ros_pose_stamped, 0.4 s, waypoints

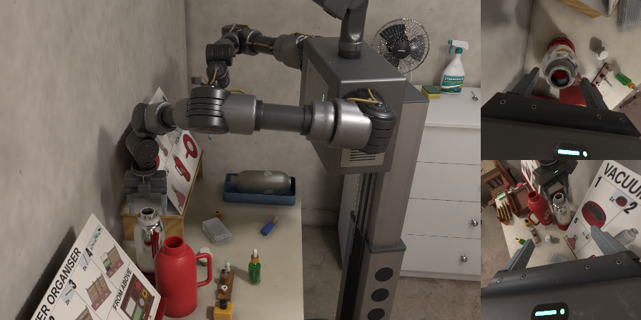R 468 -154 1220, 44 66 -61, 84 -55 1, 110. L 615 67 1087, 0 0 -100, -100 9 0, 80. Base. Camera 525 1297 1955, -12 -86 -50, -99 13 1
right_pose: {position: {x: 0.4678, y: -0.1540, z: 1.2199}, orientation: {x: -0.789, y: -0.428, z: -0.389, w: 0.207}}
right_gripper: {position: 0.1098}
left_pose: {position: {x: 0.6150, y: 0.0669, z: 1.0870}, orientation: {x: -0.675, y: 0.738, z: -0.001, w: 0.002}}
left_gripper: {position: 0.0800}
base: {forward: 0.0000, left: 0.0000, turn_left: 0.000}

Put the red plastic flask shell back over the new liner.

right_pose: {position: {x: 0.4676, y: -0.1541, z: 1.2199}, orientation: {x: -0.789, y: -0.428, z: -0.389, w: 0.207}}
left_pose: {position: {x: 0.6101, y: 0.0802, z: 1.1265}, orientation: {x: -0.675, y: 0.738, z: -0.001, w: 0.001}}
